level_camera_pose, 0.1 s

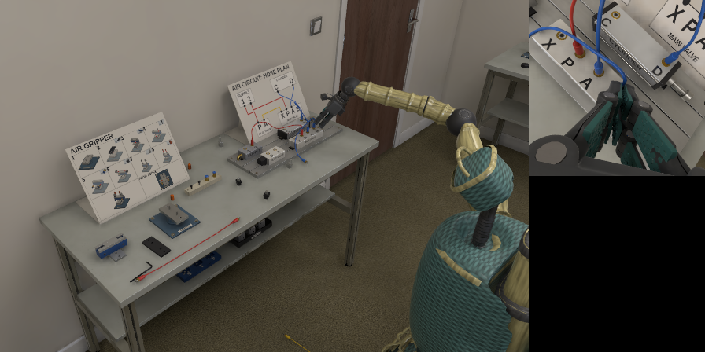R 262 1116 2040, -52 84 13, 26 1 96, 2. Base. Camera 2029, 0 57 82, 100 0 0
R566779760448584513526501596002 B500500500

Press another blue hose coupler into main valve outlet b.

R566780760449585513526501596000
